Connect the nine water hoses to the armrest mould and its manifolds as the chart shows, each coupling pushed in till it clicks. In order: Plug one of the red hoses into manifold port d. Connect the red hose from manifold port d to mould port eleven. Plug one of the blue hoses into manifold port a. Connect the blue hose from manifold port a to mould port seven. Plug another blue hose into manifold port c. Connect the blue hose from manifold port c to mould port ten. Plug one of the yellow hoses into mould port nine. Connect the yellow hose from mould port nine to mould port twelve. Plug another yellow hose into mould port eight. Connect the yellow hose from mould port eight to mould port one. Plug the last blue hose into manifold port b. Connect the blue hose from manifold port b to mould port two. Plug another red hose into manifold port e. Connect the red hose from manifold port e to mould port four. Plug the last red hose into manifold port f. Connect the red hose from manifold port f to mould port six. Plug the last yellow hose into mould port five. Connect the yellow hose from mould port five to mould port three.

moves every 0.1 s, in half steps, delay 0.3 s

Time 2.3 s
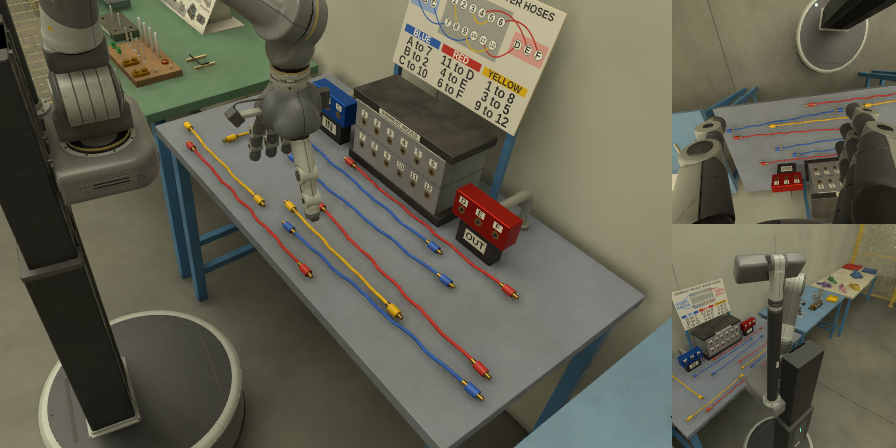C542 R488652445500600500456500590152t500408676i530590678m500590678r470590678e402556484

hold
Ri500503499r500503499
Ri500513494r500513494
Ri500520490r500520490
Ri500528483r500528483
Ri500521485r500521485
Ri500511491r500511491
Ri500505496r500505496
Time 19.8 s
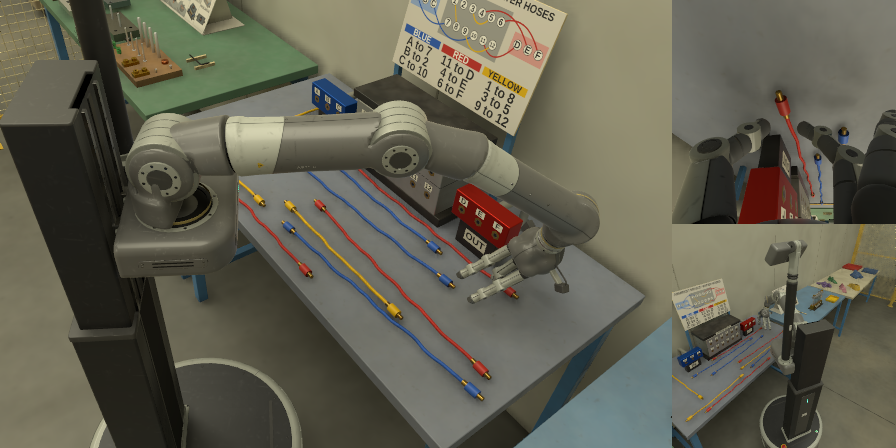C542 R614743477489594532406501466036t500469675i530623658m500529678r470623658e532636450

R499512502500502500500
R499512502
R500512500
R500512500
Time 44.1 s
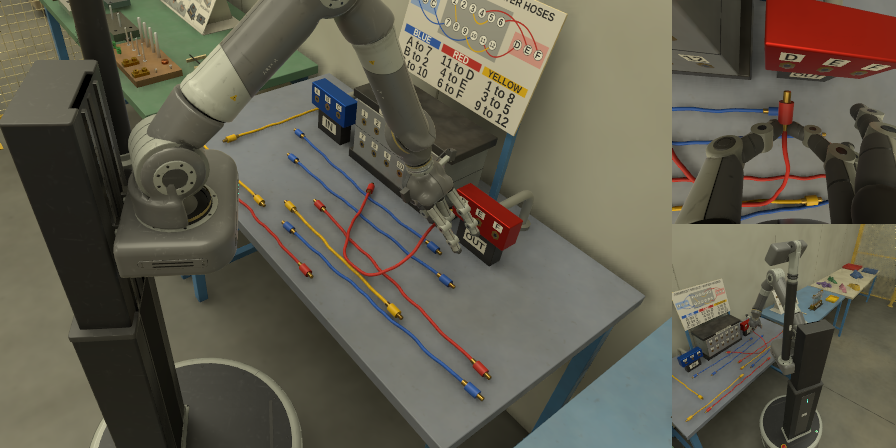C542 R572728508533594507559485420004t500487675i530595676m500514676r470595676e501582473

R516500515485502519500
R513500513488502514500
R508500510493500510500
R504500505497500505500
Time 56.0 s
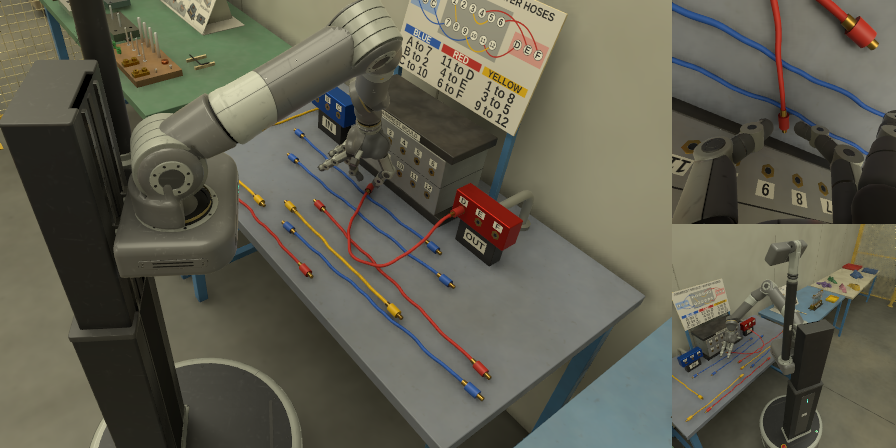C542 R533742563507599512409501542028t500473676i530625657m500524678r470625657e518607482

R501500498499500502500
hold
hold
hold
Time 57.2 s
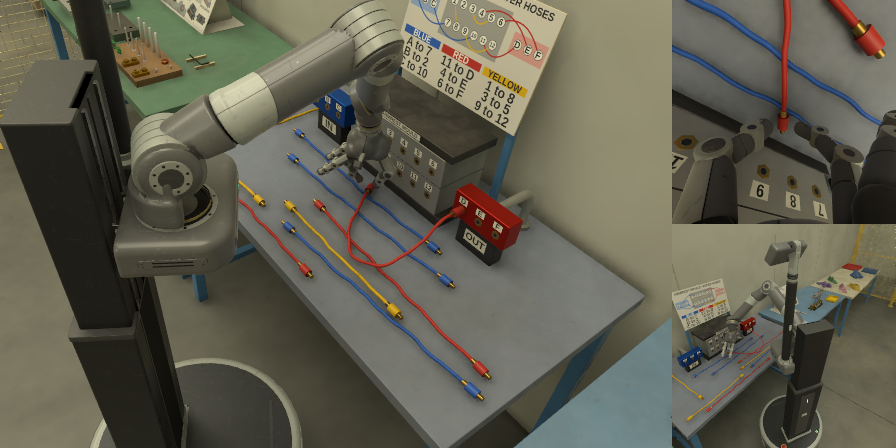C542 R534743563508598517407501538028t500473676i530625657m500524678r470625657e518607481

R502506504510500495500
R501506506512500496500e501500496
R503506507512498496500
R502506504509500497500
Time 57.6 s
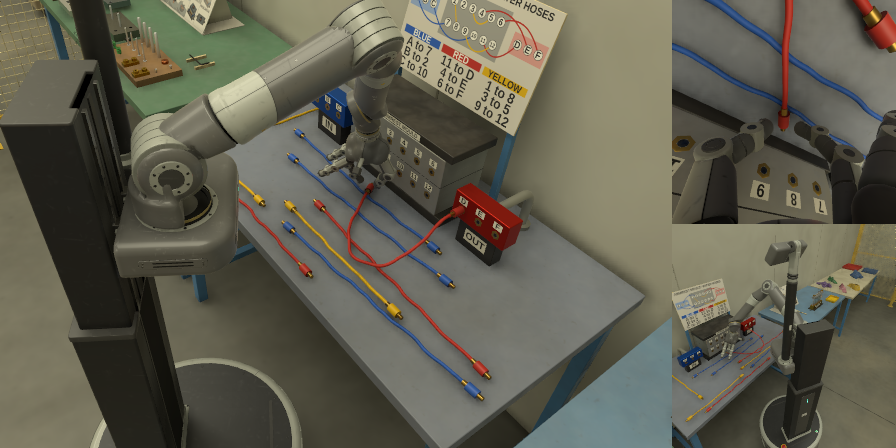C542 R534745564512596524407502538028t500473676i530625657m500524678r470625657e517606481

R504506505509500497500
R501510506510500495500
R502514504510500495500
R502516504509500497500
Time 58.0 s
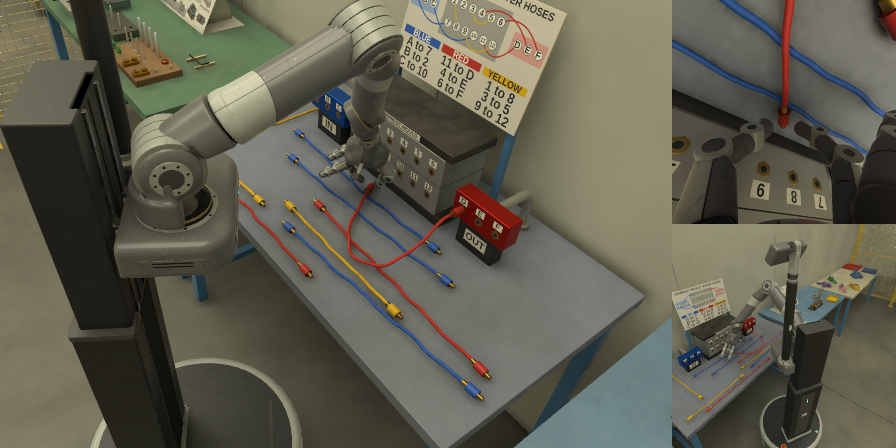C542 R535746566514594532407501538028t500473676i530625657m500524678r470625657e517605481

R504518501
R507518497501504498500e506514506
R513510494501508498500
R518502495500510500500
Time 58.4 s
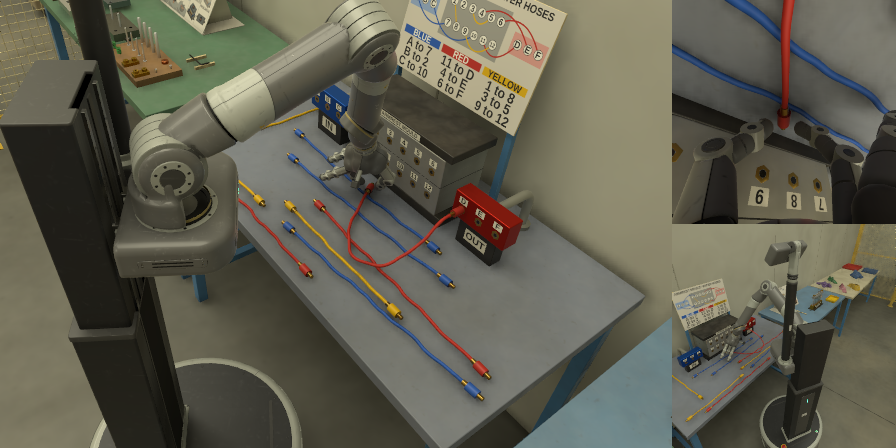C542 R536750567516591537407501538028t500473676i530625657m500524678r470625657e517607483

R522500493500510500500
R520500491500510500500
R518500490500512500500
R520498491500512500500
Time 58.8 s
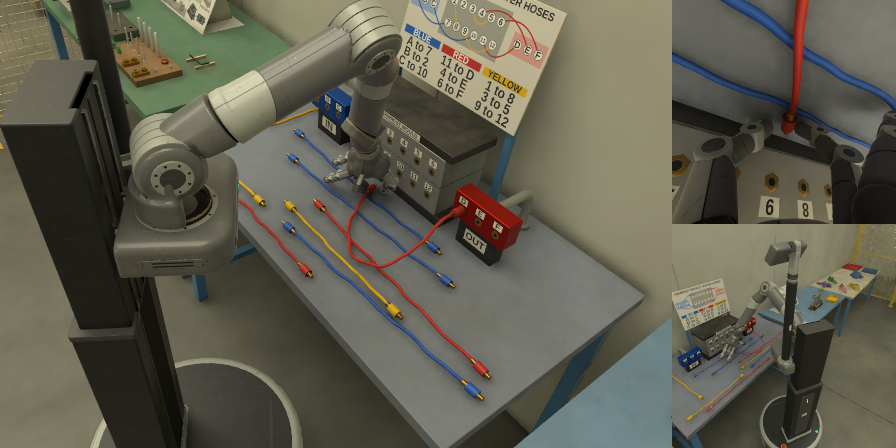C542 R539751566519591536410501544028t500473676i530625657m500525678r470625657e517608483

R520500491500510500500
R520500491500510500500
R518500490500510500500
R513498492500510500500
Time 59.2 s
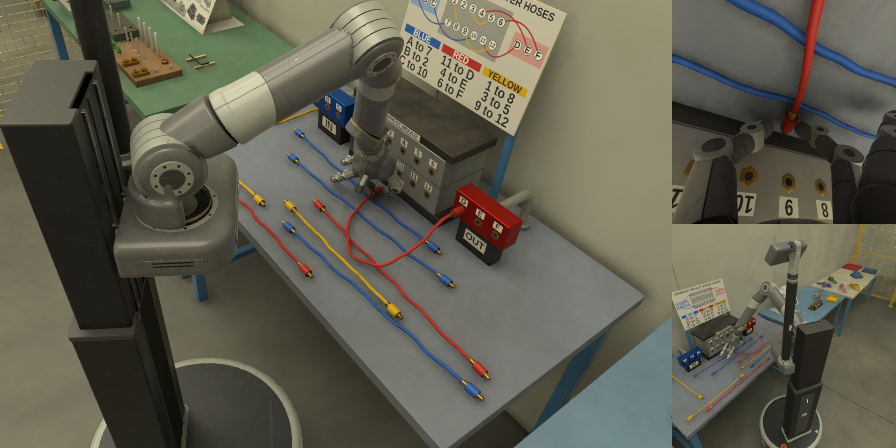C542 R544751564522591534414501552028t500473676i530625657m500525678r470625657e518608482

R498496492500512500500
R482494491498512499500
R474496488498510499500
R474498488500508500500
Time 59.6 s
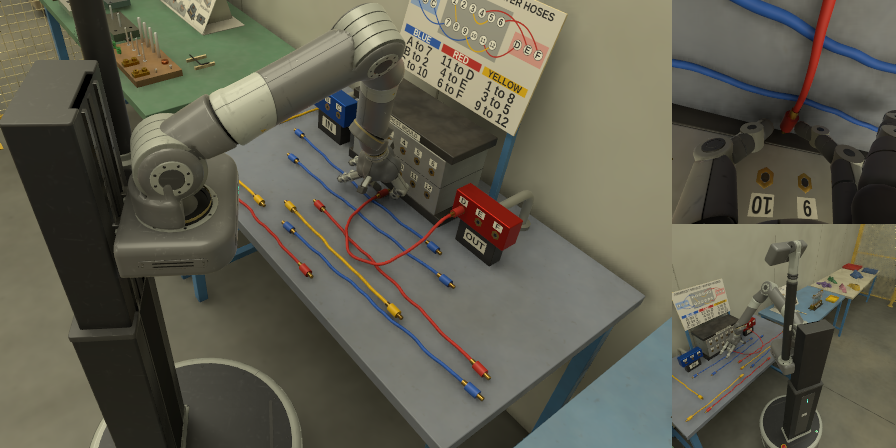C542 R546751562524591533419501559028t500473676i530625657m500525678r470625657e519608481

R484508492
R494514498
R500514500500500500500
R500508500
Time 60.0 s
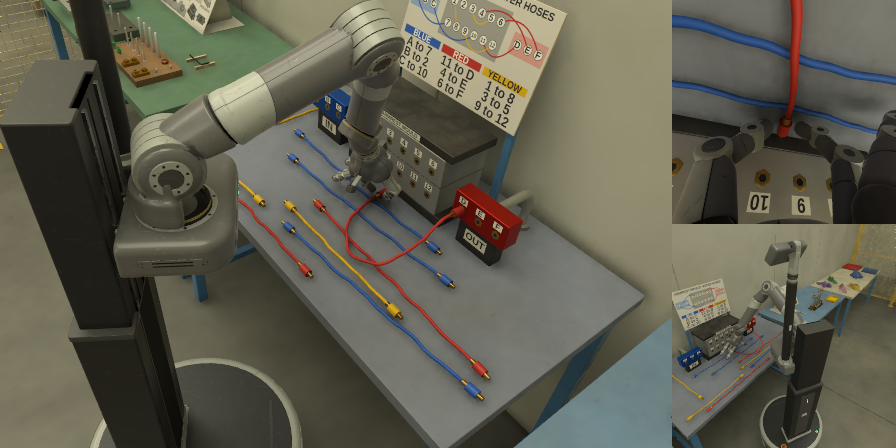C542 R541751559527591531423501563028t500473676i530625657m500525678r470625657e518608480

hold
hold
hold
Re489490517
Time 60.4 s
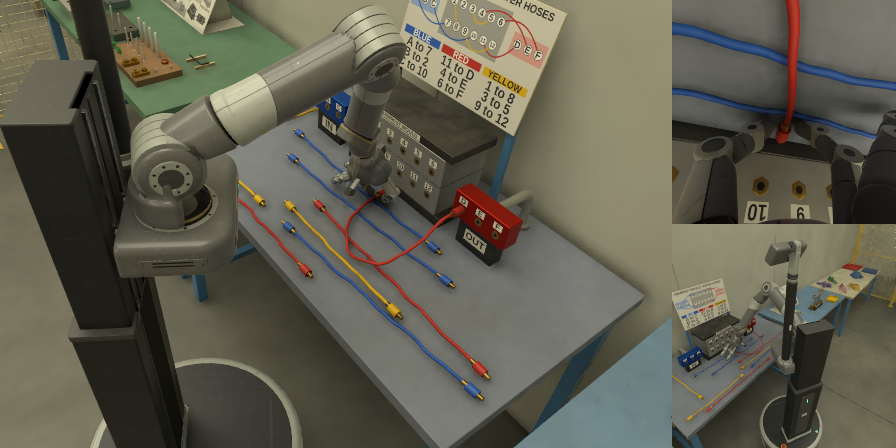C542 R541752559527591531423501563028t500474676i530625657m500525678r470625657e519609480

Re475478534
Rm500500501e468476546
Re465478546
Re467482543
Re469486540
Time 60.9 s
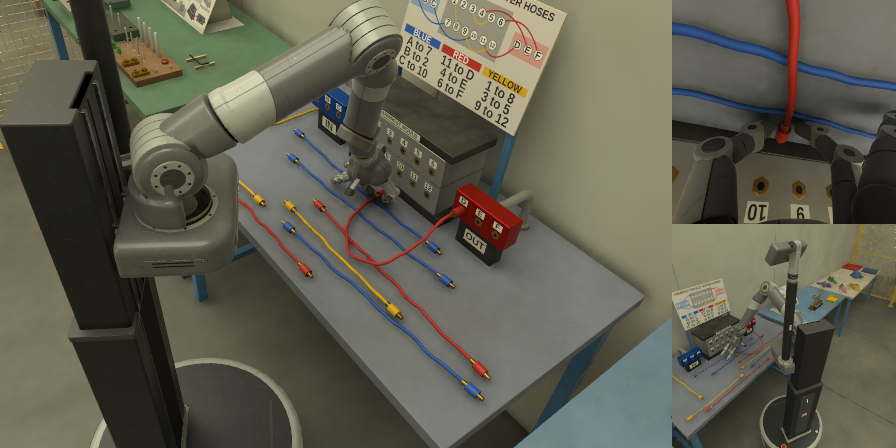C542 R541752559527591531423501563028t500473676i530625657m500524678r470625657e515605487

Re472488536
Re474492533
Rm500502500e476494530
Rt500499501
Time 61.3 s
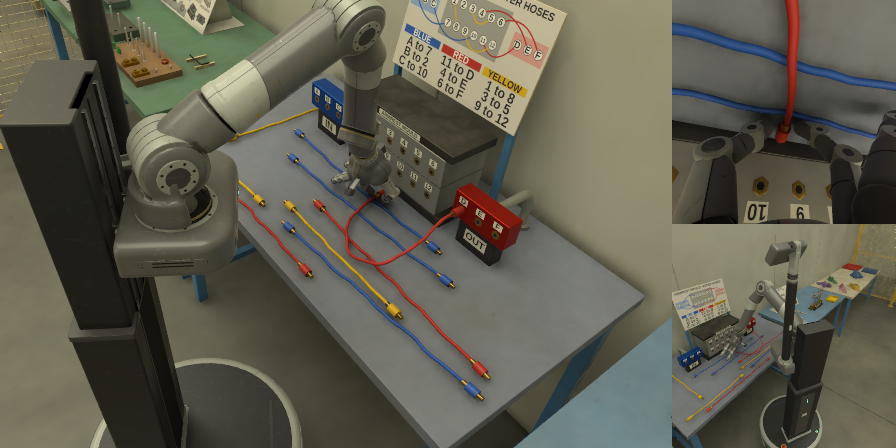C542 R541752559527591531423501563027t500473676i530625657m500524678r470625657e508602495

hold
Rt500499501
hold
hold
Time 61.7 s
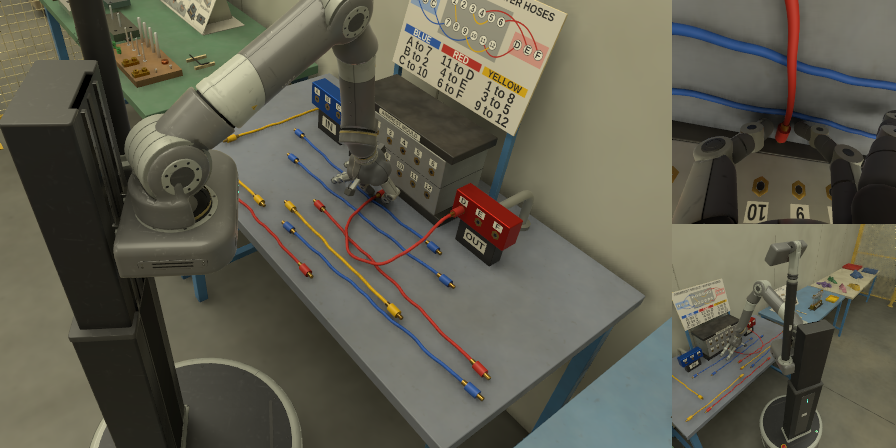C542 R541752559527591531423501563028t500473676i530625657m500524678r470625657e505601498

R500488500t500494500m500505500
R499472502t500493500
R492458509499498502500t500495500m500503500
R485450516496494502500t500499500
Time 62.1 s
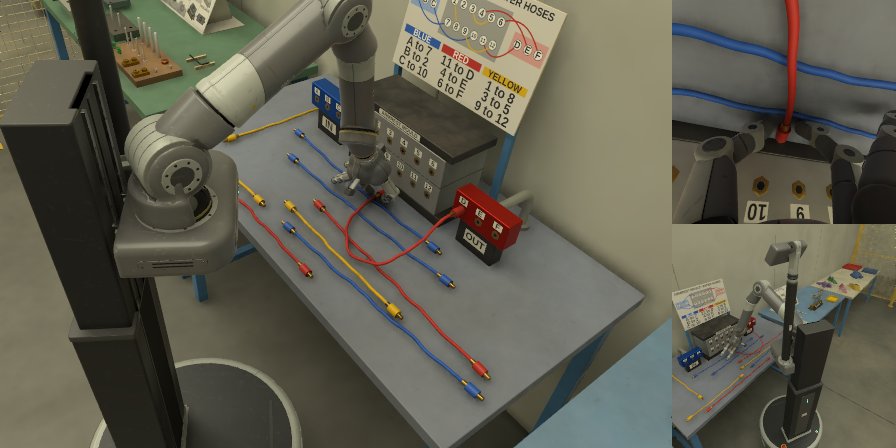C542 R541752559527591531423501563029t500473676i530625657m500525678r470625657e504600498

R482446524496492502500
R480450530496492502500
R479456529495492504500
R478458531495492504500
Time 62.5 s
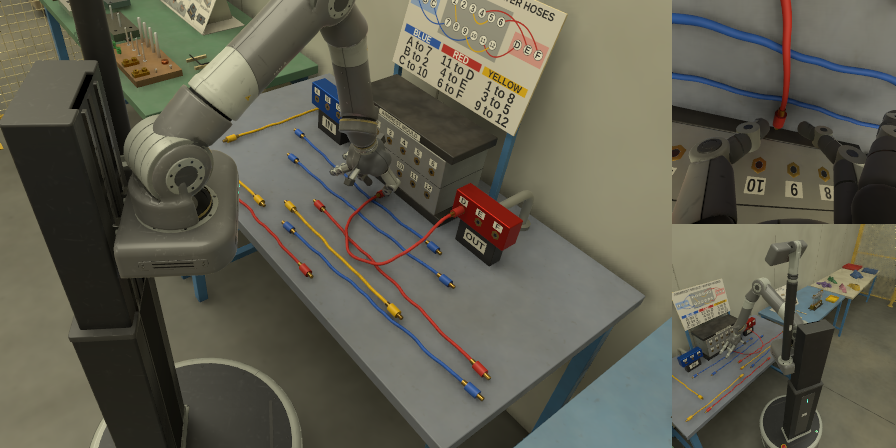C542 R539743562525592530421501561038t500468676i530625657m500529678r470625657e490591505

R474458536493492503500
R464460548491488503500
R450462565490484505500
R440474578490480505500
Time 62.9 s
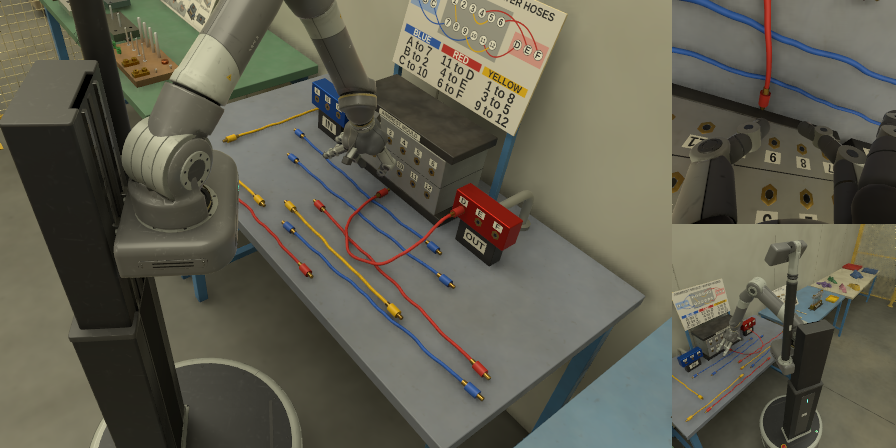C542 R534733569520593529417501556038t500468676i530625657m500529678r470625657e472587516

R438486581490480505500
R438494584488480504500
R437500586488480504500e466538538
R435502584490482505500
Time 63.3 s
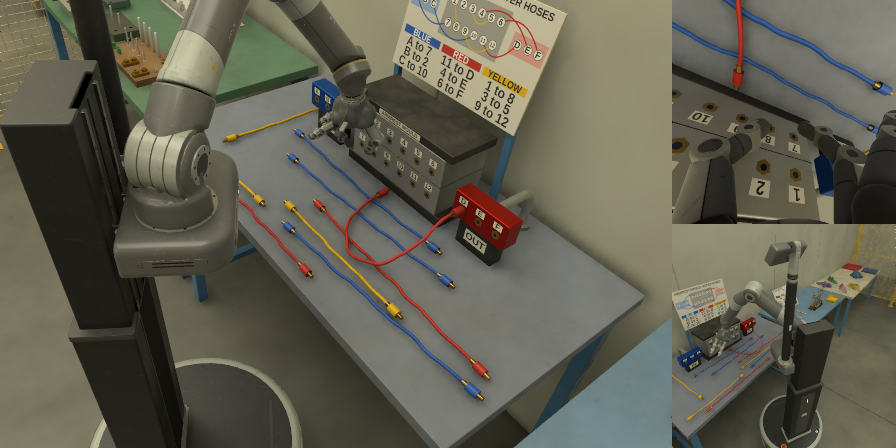C542 R522726583513596525410501544038t500469676i530625657m500529678r470625657e457590525

R438500581491484503500
R437500583492484502500
R433504585493486503500
R437512583496492502500
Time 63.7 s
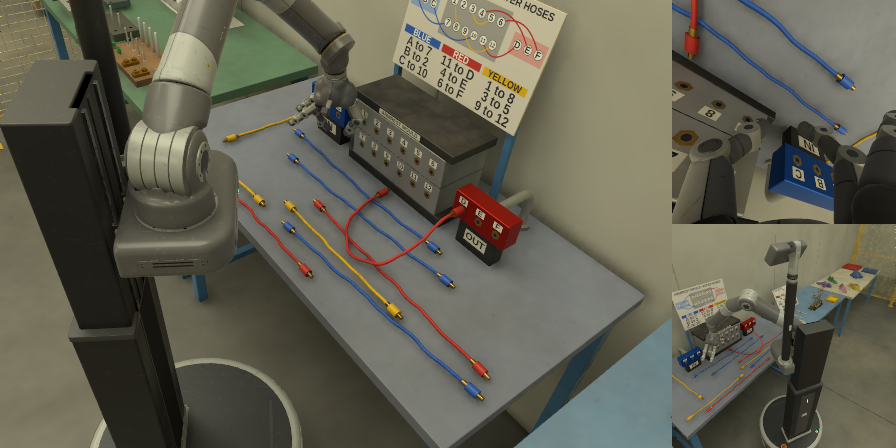C542 R508725602507598517405501531037t500469676i530625657m500529678r470625657e449599533

R439522579
R439536575
R446548568
R465556546
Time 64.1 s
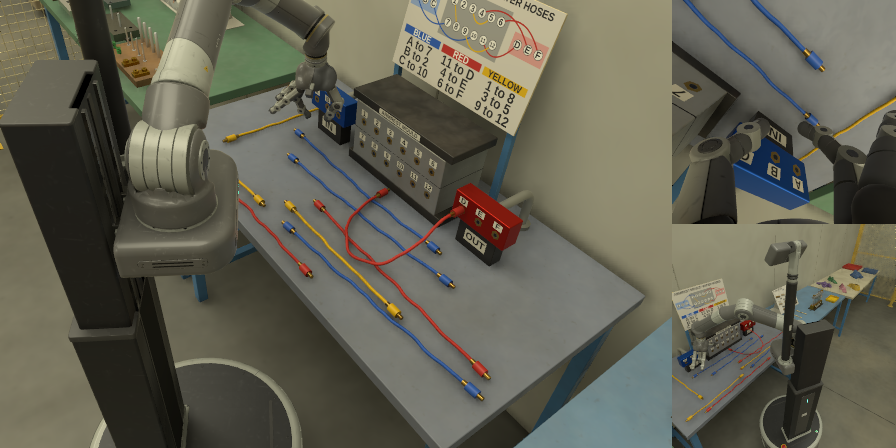C542 R494727620505599513403502523037t500469676i530625657m500529678r470625657e444612540

R482556524
R493542510
R498526503
R501512498
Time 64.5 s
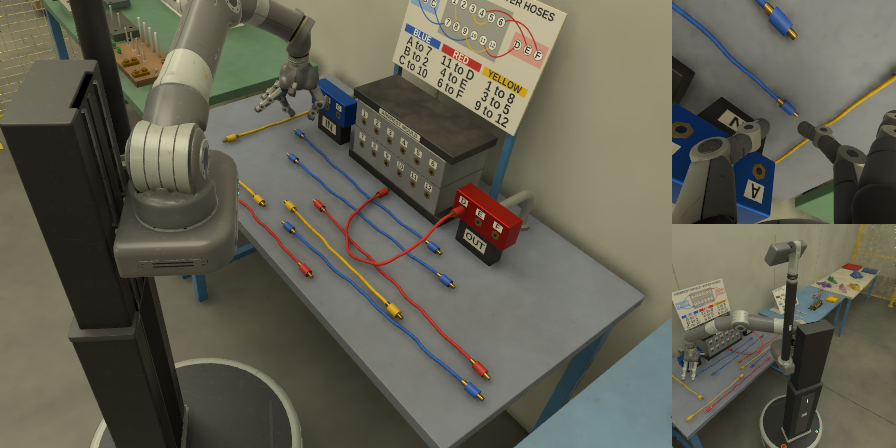C542 R484738633505599512403502523037t500469676i530625657m500529678r470625657e442626545

hold
hold
hold
hold
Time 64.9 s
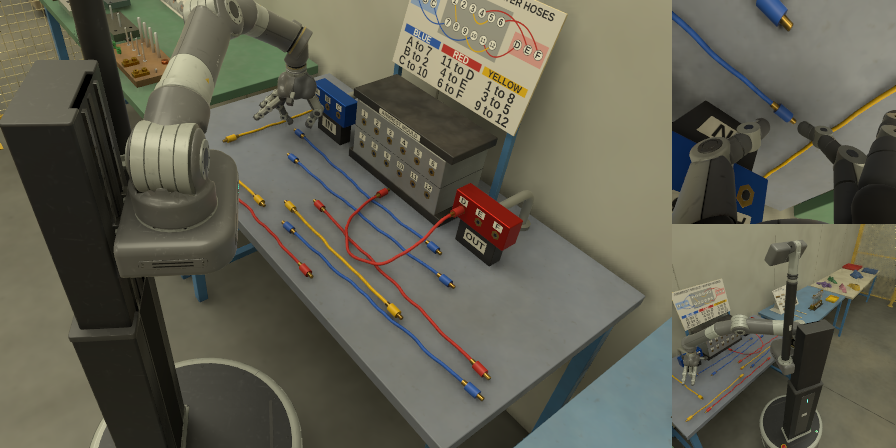C542 R484743633505599513403501523037t500469676i530625657m500529678r470625657e442629546

R500508500
R502520501500498500500
R501530503500496500500
R499532502500496500500
R500530500
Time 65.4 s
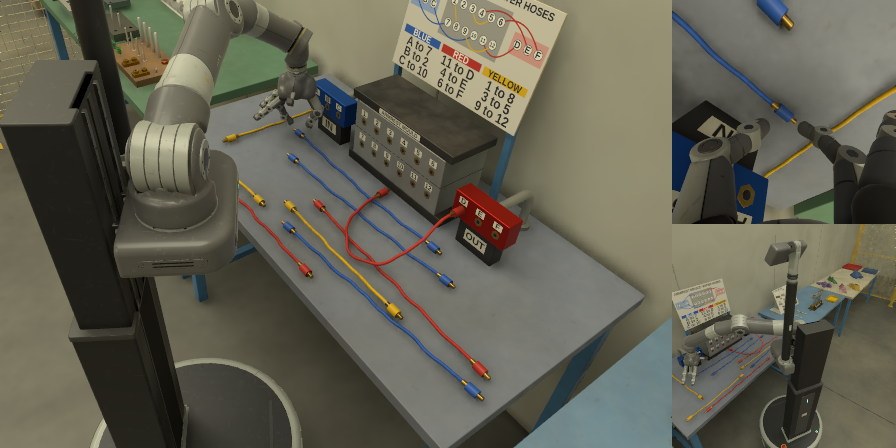C542 R484744633504599513403501523037t500469676i530625657m500529678r470625657e443630546

R500522500e513512502
R500516500e510506499
R501508498e502504501
Re497502501
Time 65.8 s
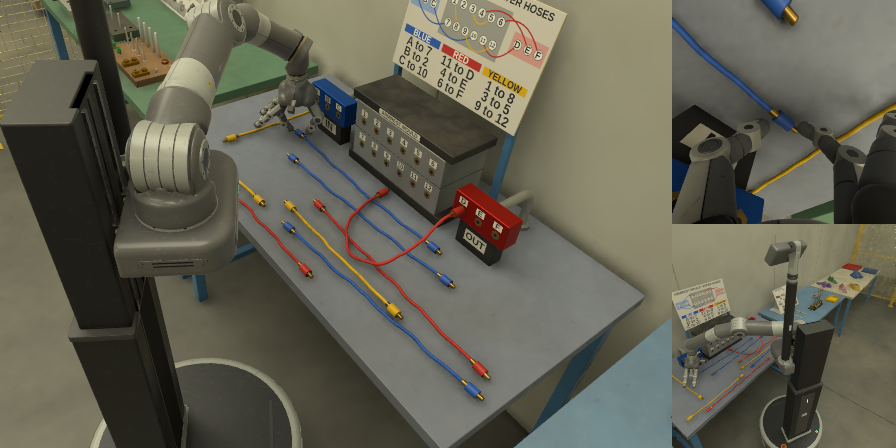C542 R484751634504599513402501520037t500469676i530625657m500529678r470625657e444635547

hold
hold
R496502495
R492500490t500500499
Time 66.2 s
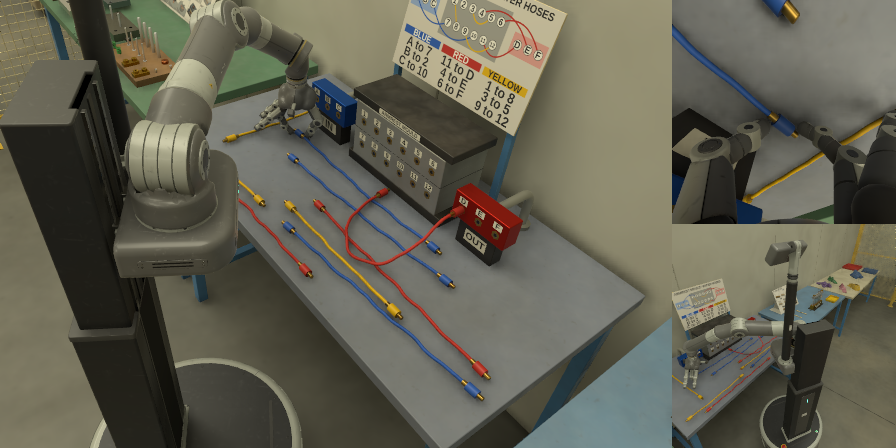C542 R484752634504599513402501521037t500469676i530625657m500529678r470625657e445635547

R484498480500496500500
R477498473500494500500
R471498467500494500500
R468500465500492500500
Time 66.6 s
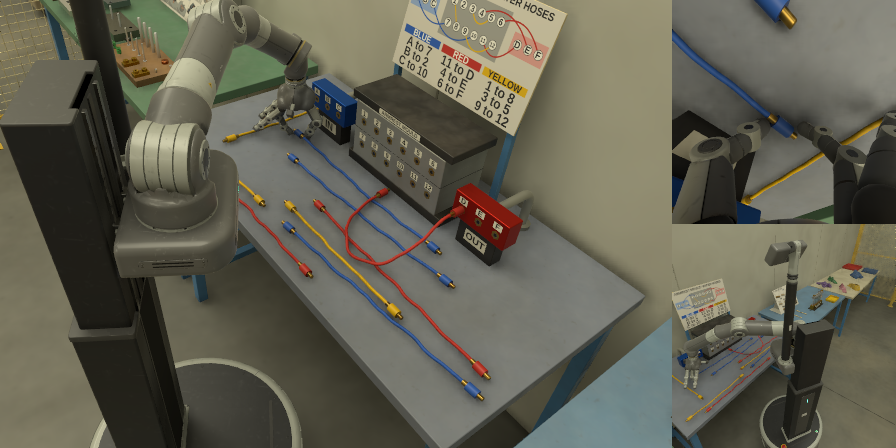C542 R482752632504599514402501519037t500469676i530625657m500529678r470625657e443632546

R467500462500492500500
R471498464500494500500t500500501
R481486478
R493472493497498501500
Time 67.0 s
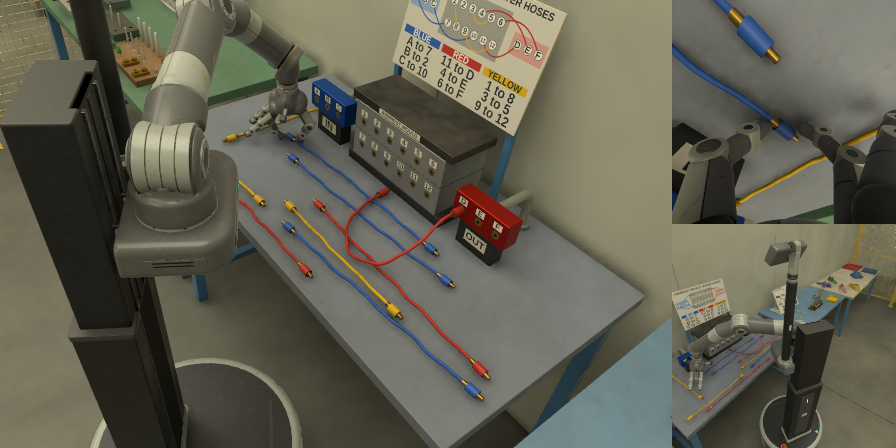C542 R475752624503599514401501514037t500469675i530625657m500529678r470625657e437624544

R500462500
R502460501
R503470499500500500500
R502480501
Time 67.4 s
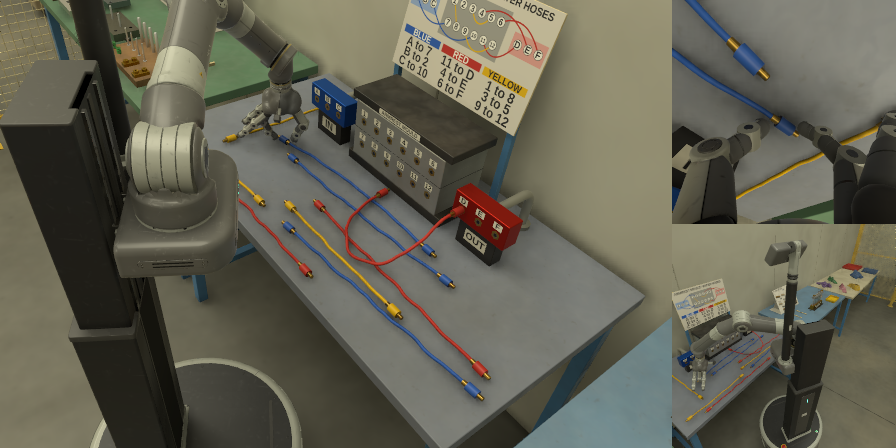C542 R473747622503599514401501512037t500468676i530625657m500529678r470625657e435618543

R500492500
hold
hold
hold
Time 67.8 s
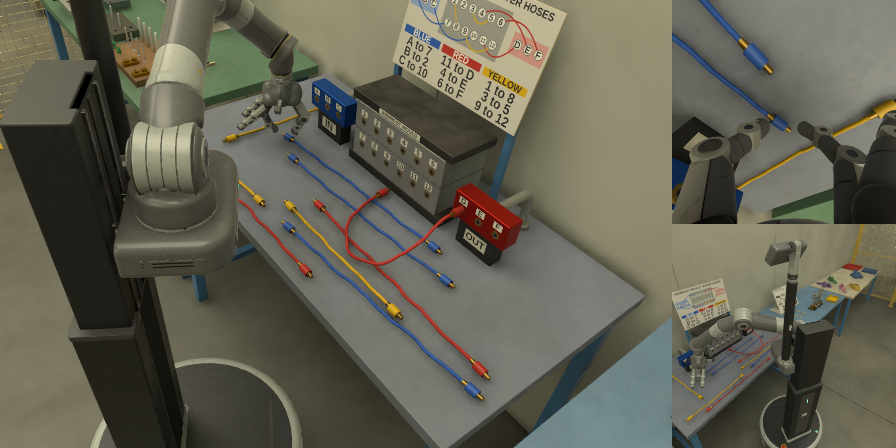C542 R473742622503599514401501512037t500469676i530625657m500529678r470625657e435615541

hold
hold
R500486500t500504500m500497500
R498470499t500505499i500499500m500495499r500499500
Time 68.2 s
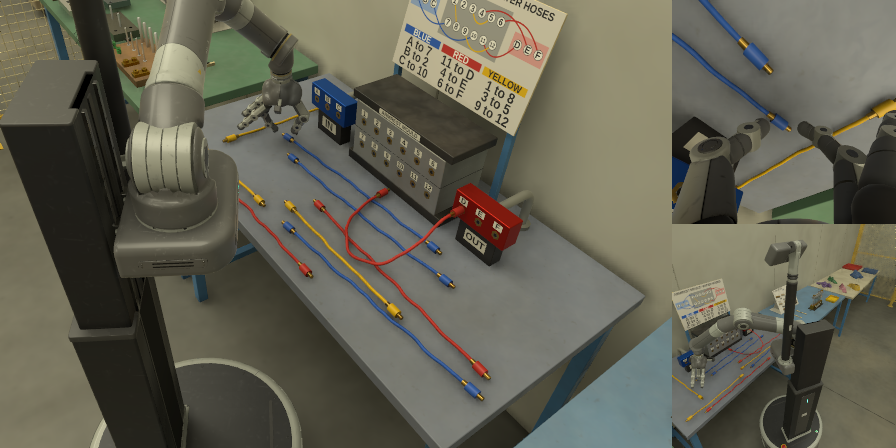C542 R473742622503599514401501512037t500469676i530625657m500529678r470625657e435615542

R493446493t500513496i500497503m500481494r500497503
R486428488t500503499i500500499m500496499r500500499
R478416483t500510497i500496503m500487496r500496503e483436467
R472412477t500496502i500501499m500508503r500501499
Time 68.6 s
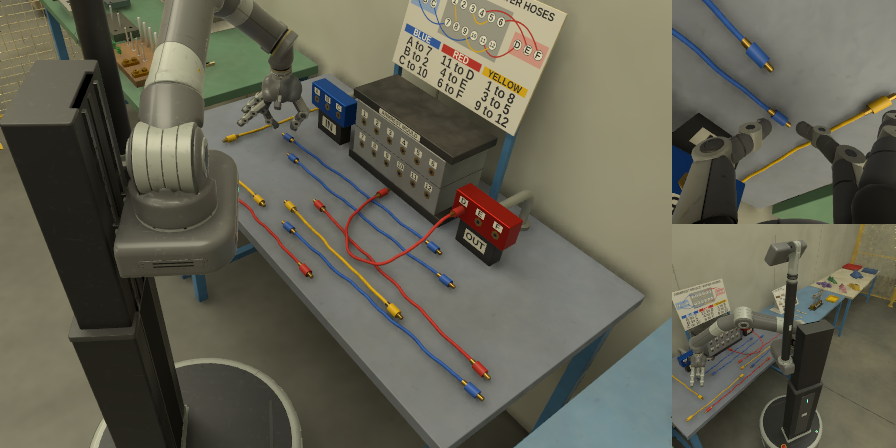C542 R472736621503599514401501512025t500474675i530623658m500522676r470623658e433610540

R468410476i500503497r500503497
R468412476i500507494r500503497
R468412476492500502500r500505496
R469412478486500503500r500505496
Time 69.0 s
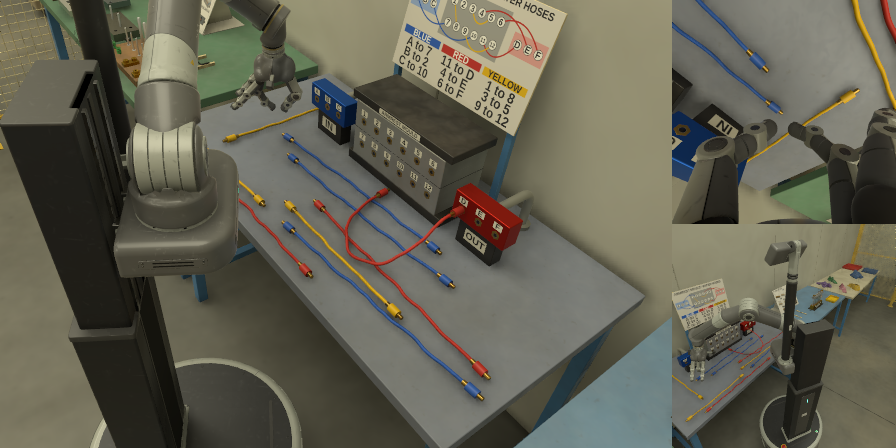C542 R467717617503599515401501512022t500476675i530620661m500521677r470620661e429596531

R470412480483500504500r500508493
R470418480482500502500r500504496
R475428484484500502500
R480444487
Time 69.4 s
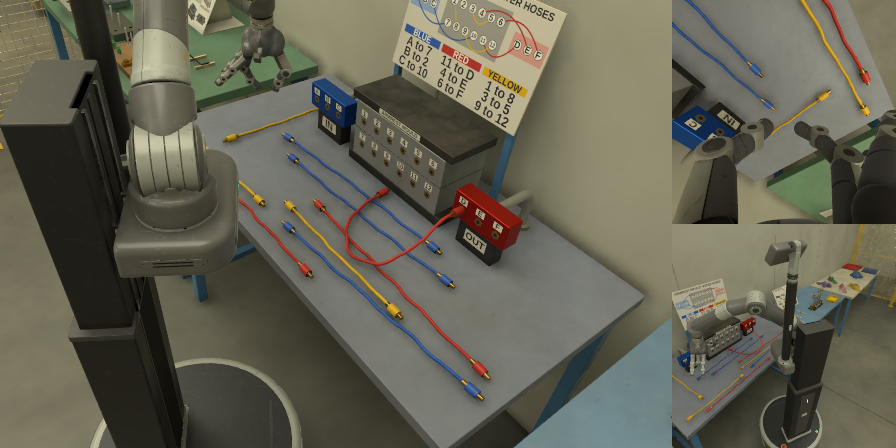C542 R460698612501600507401500512028t500473676i530624657m500524678r470623659e425587524

R488462490494500501500
R493478493
R497490498
hold
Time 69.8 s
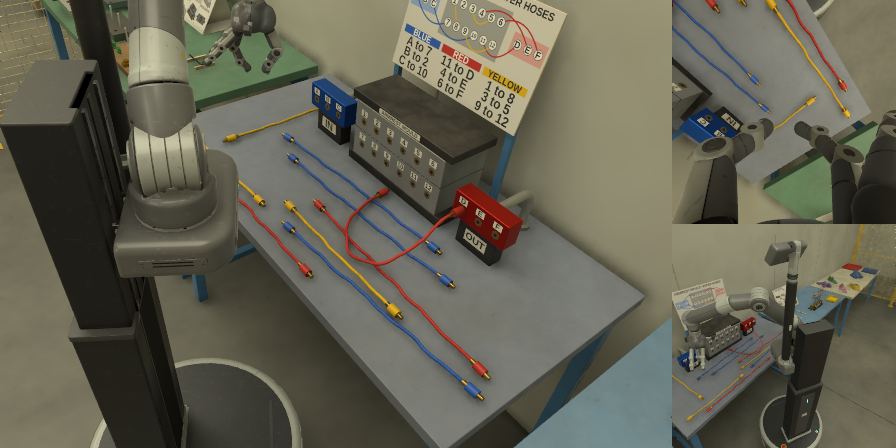C542 R455685608500600501401500511028t500473676i530625657m500524678r470624657e424583520

hold
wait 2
R497502501501500503500
R494504498
R492508497499500504500
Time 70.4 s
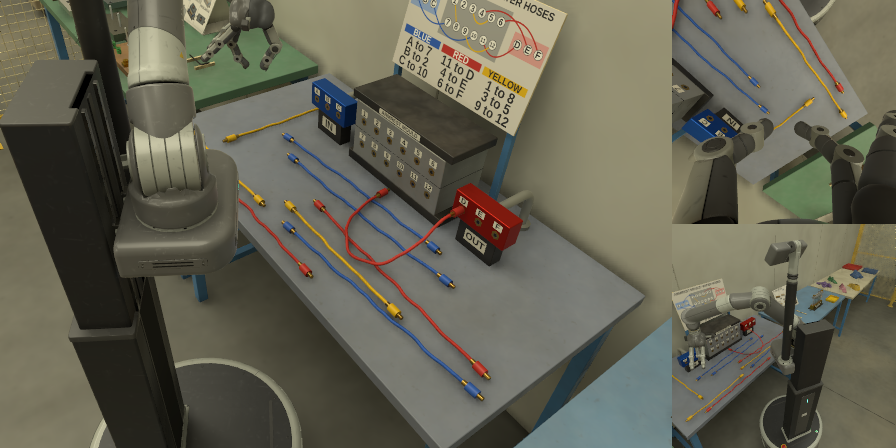C542 R454684608500600500401500512028t500473676i530625657m500524678r470625657e424583520

R487510498500500507500
R484510499501498510500
R482512498500498512500
R479514499500498514500
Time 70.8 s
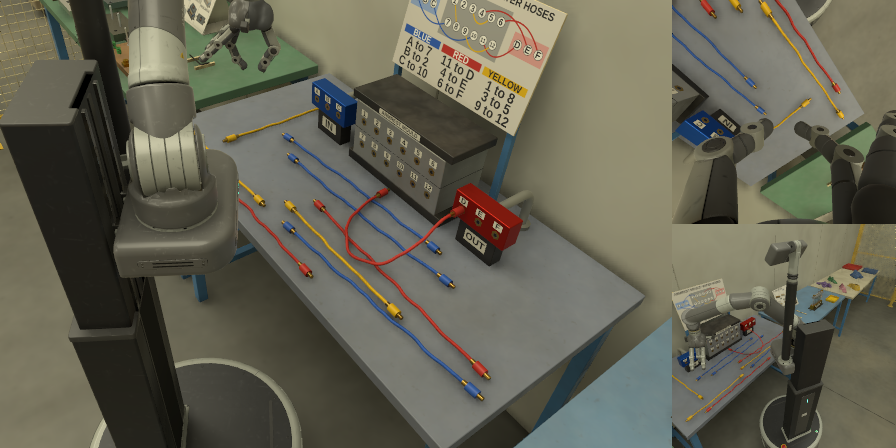C542 R452685608497600500401497511028t500473676i530625657m500524678r470625657e425583520

R475516498500498514500
R472516499502498516500
R468518498502498518500
R467518500503498521500e510506507
